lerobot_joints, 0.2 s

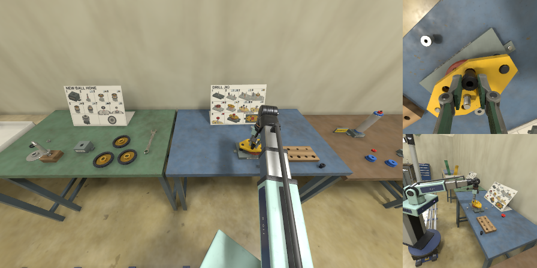R joints -23 101 89 89 0 -101 24, 625 250 109, 0 0 -100, 0 100 0, 23. Torso joints 574. Base. Camera 22 216 716, 58 40 -71, 56 -83 0
{"j1.pos": -23.4, "j2.pos": 101.0, "j3.pos": 89.4, "j4.pos": 89.4, "j5.pos": 0.1, "j6.pos": -101.1, "j7.pos": 23.6, "grip.pos": 24, "t1.pos": 574.3, "forward.pos": 0.0, "left.pos": 0.0, "turn_left.pos": 0.0}

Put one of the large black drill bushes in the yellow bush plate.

{"j1.pos": -23.5, "j2.pos": 100.7, "j3.pos": 89.6, "j4.pos": 89.6, "j5.pos": 0.1, "j6.pos": -100.8, "j7.pos": 23.6, "grip.pos": 14, "t1.pos": 574.4, "forward.pos": 0.0, "left.pos": 0.0, "turn_left.pos": 0.0}
